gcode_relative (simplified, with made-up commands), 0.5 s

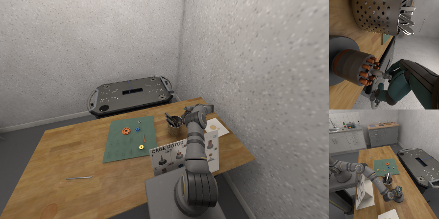R 624 -274 132, 75 -21 -62, 27 96 1, 7, tips 15 25 91, 15 54 92, 5 36 60. Base. Camera 18 134 817, 67 -21 -71, -30 -95 0

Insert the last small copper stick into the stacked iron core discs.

G91 G1 X0.0 Y0.6 Z33.7 A0.0 B0.0 C0.0 S7.9
M100 (index) 0.1 -0.3 -1.0
